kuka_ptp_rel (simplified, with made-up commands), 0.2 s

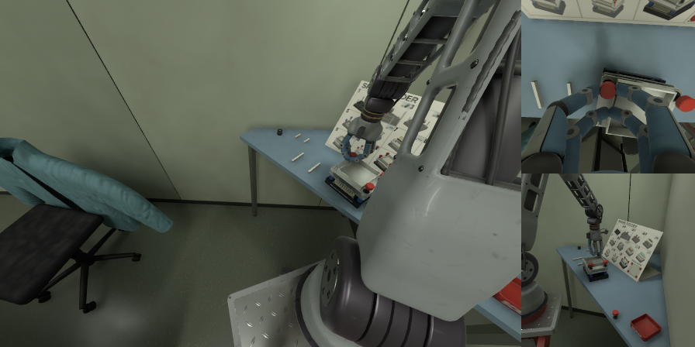R joints 39 21 117 0 42 113, 666 -298 112, 0 0 -100, -88 -47 0, 19, tips 19 -17 147, 18 18 147, -18 7 142, -18 -5 142. Torso joints 355. Base. Camera 307 166 527, 66 -21 -73, -30 -95 0

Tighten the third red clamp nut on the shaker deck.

PTP_REL {A1 -0.70, A2 0.50, A3 -0.77, A4 0.07, A5 0.30, A6 24.73}
GRIP(4.5)
